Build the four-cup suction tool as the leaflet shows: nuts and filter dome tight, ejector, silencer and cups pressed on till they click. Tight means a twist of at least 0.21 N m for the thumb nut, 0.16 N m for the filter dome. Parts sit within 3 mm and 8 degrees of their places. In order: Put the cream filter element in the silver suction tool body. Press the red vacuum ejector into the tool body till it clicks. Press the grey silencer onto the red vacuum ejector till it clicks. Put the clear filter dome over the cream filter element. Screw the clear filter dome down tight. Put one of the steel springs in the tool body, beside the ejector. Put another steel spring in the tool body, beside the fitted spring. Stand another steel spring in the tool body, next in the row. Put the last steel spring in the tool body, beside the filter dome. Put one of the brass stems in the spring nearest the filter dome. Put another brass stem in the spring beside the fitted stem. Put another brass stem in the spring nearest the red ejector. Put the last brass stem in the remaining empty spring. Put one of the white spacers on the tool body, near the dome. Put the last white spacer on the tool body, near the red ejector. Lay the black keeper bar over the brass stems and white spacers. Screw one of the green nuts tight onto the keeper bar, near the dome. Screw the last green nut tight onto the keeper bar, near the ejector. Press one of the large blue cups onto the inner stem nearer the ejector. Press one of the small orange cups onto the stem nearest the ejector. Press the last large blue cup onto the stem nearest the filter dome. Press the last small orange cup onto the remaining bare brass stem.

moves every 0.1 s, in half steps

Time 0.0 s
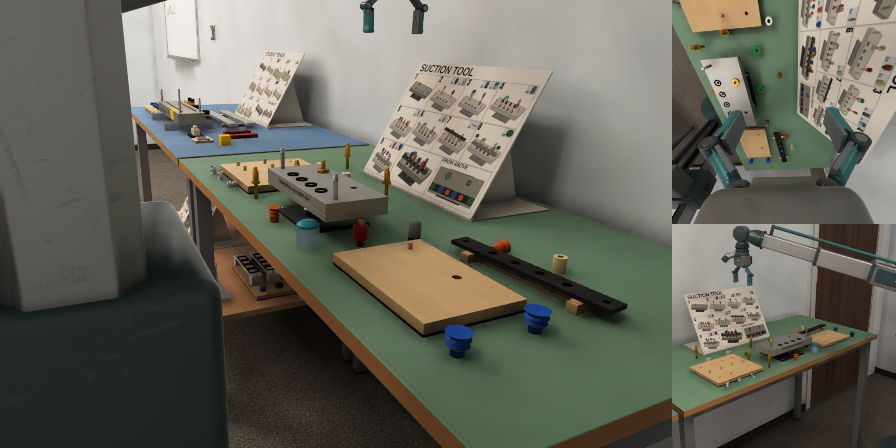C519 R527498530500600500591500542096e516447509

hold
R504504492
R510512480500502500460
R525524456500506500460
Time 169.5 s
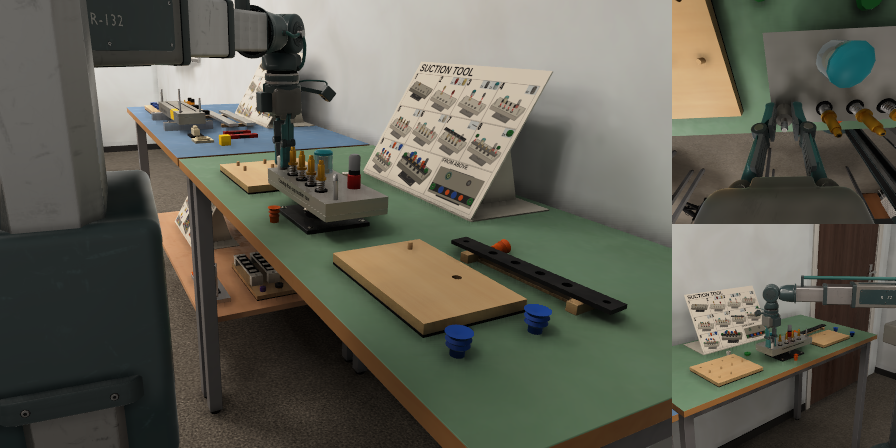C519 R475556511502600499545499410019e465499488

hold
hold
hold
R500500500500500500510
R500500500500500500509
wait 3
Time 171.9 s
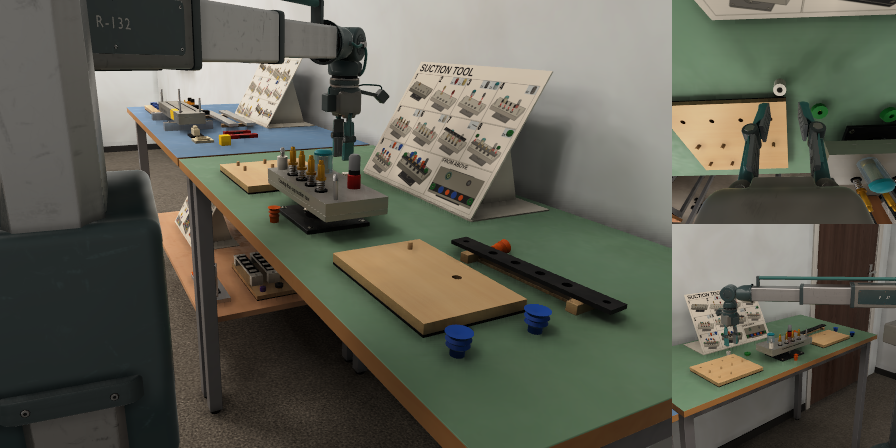C519 R505562551500600500545500410036e494504529

R510534513
hold
hold
hold
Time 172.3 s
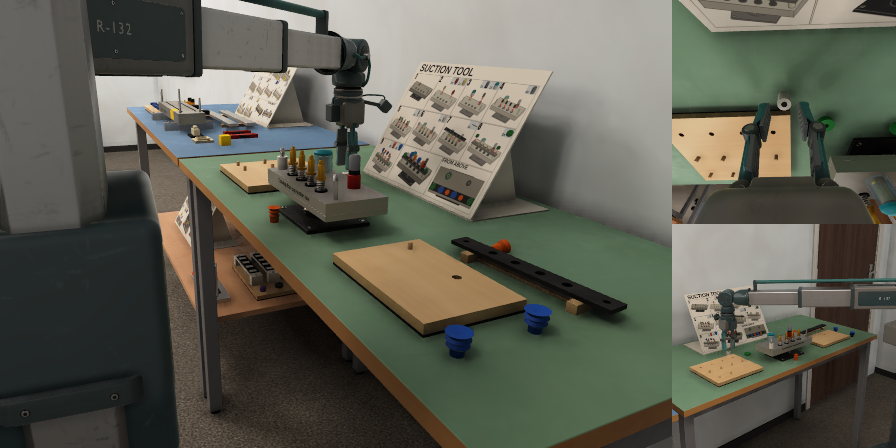C519 R506566553500600500545500410036e495508530

R500508500
R500518500
R500532500
R500538500
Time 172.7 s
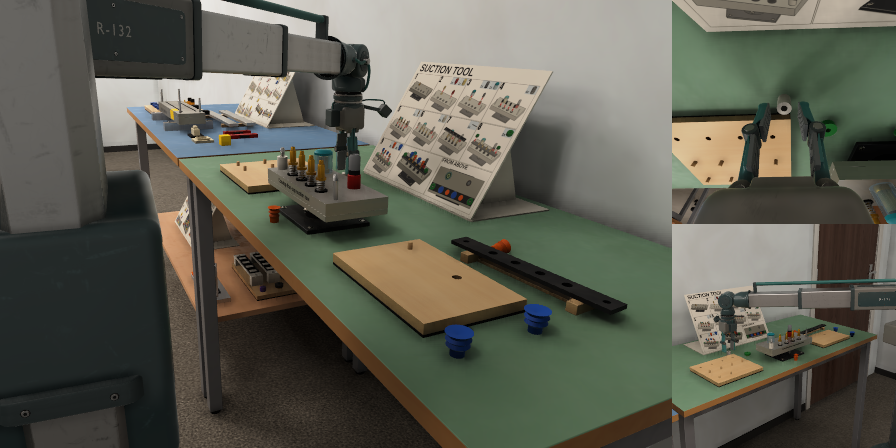C519 R506569553500600500545500410036e495510530

R500536500
R500524500
R500514500
R500506500
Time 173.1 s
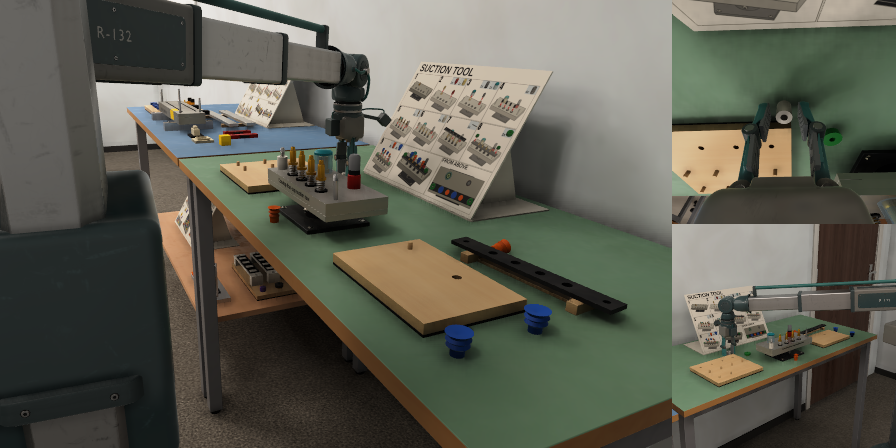C519 R506574553500600500545500411036e495514530

hold
R500500500500500500479
hold
hold
hold
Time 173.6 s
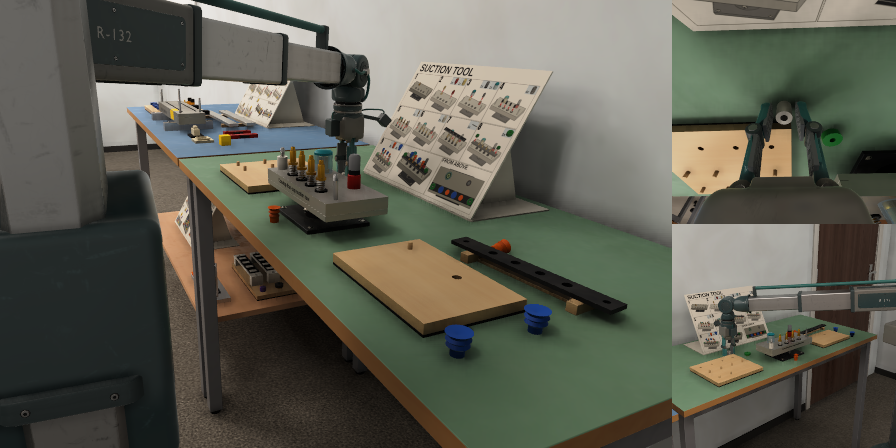C519 R506574553500600500545500410024e495515530

hold
hold
R500498500
R499484498
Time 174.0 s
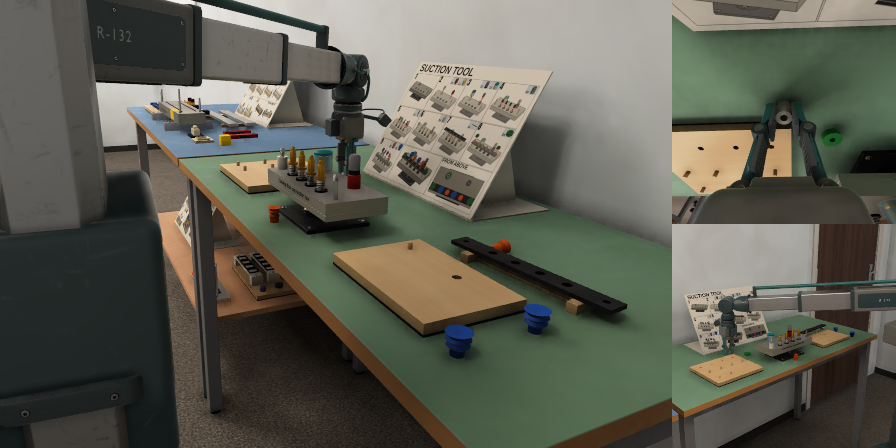C519 R506574553500600500545500410019e495515530

R500466494
R499440470
R498422442
R495416414
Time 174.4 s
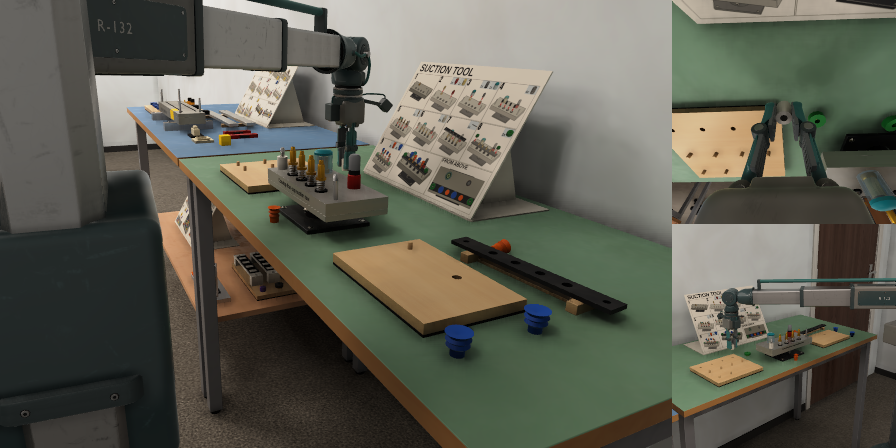C519 R506563547500600501545501411019e495507526

R494420396
R493430384
R496438379
R494444375
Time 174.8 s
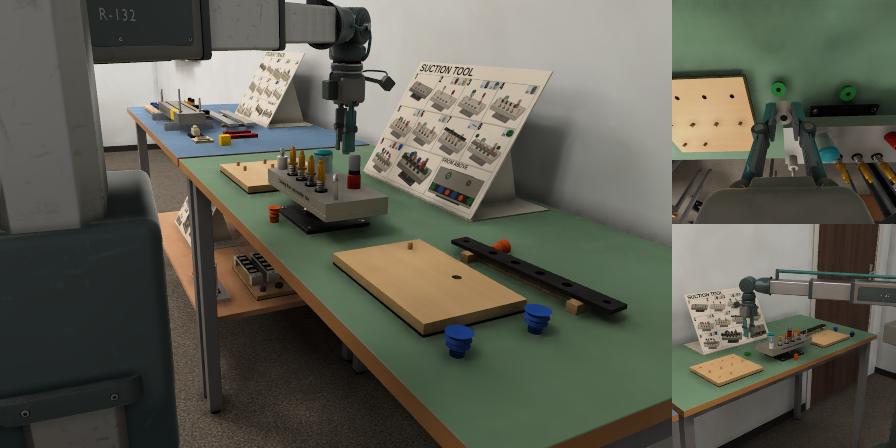C519 R505552529500600501545501411019e493495507

R492450376
R493454373
R492458371
R494462369
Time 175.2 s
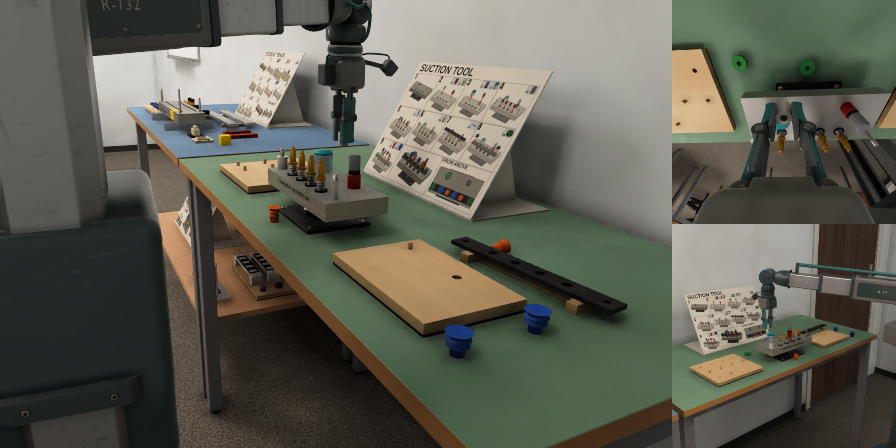C519 R503542504500600501545501411019e491488485

R493466367
R493472367
R493476367
R492486365
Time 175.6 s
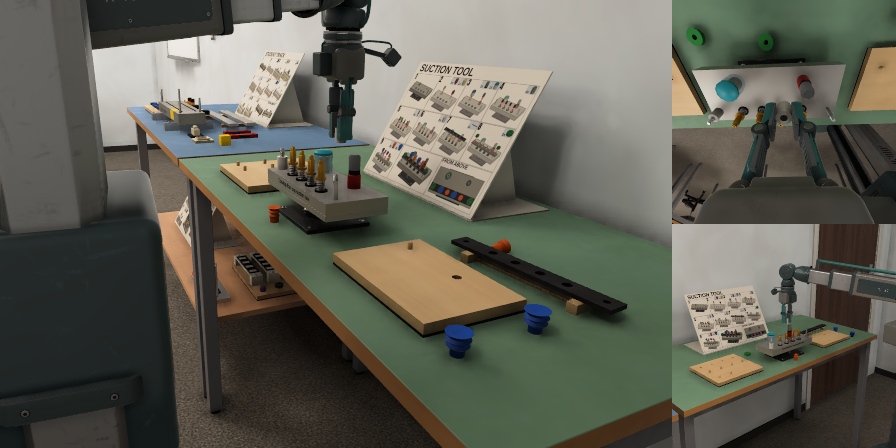C519 R502537480500600501545501411019e488484462

R494496369
R492514380
R495530398
R496538432
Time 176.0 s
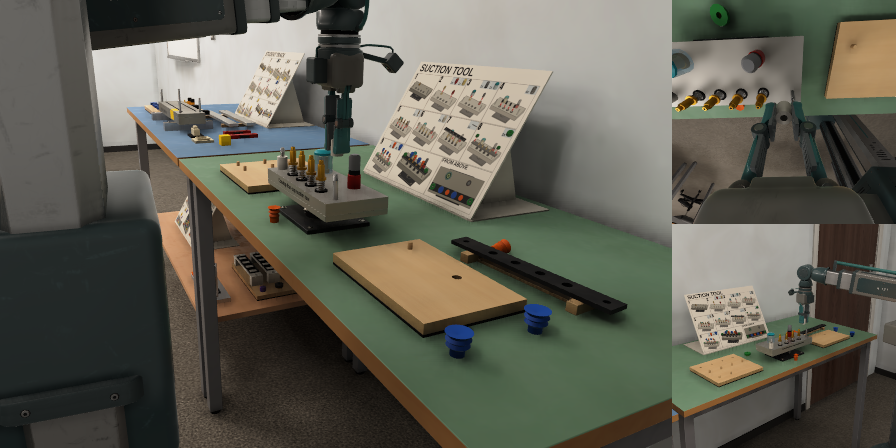C519 R501540460500600501545501411019e485485442

R499534466
R500522489
hold
R500502500
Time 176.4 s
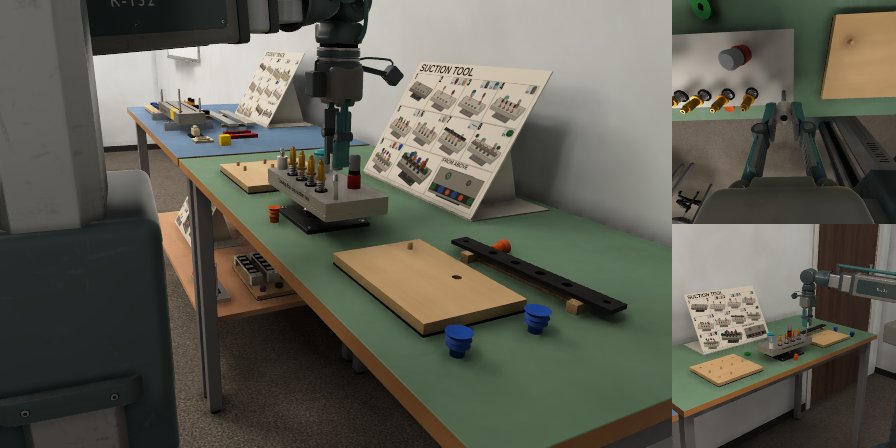C519 R501544457500600500545500411019e484489438

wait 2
R500502500
R498504501499500498500
R498508501
R498510501
R500512500
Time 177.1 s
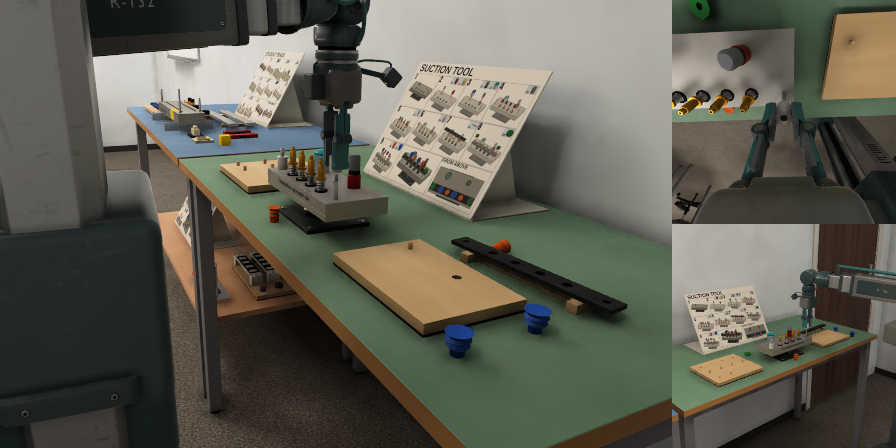C519 R501545457501600500545500411019e484490439

R500514500
R500514500
R500512500
R500512500
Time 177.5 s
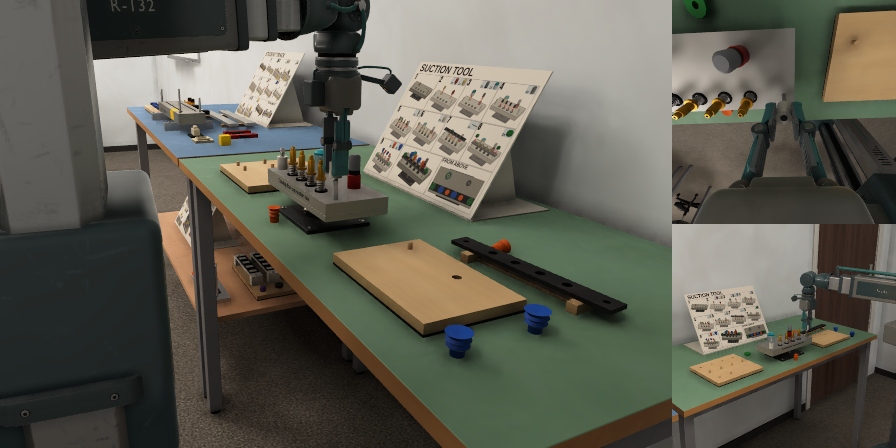C519 R501547457501600500545500411019e484492439

R500512500
R500512500
R500512500
R500512500
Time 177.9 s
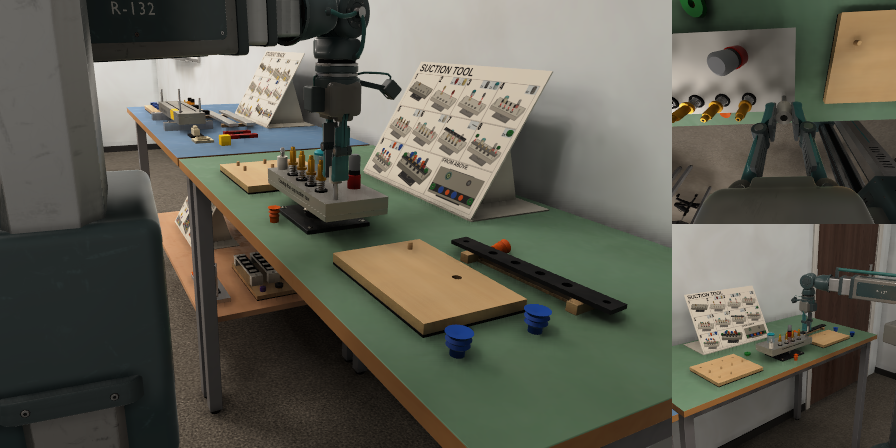C519 R501550457501600500545500411019e484493439

R500514500
R500514500
R500512500
R500512500
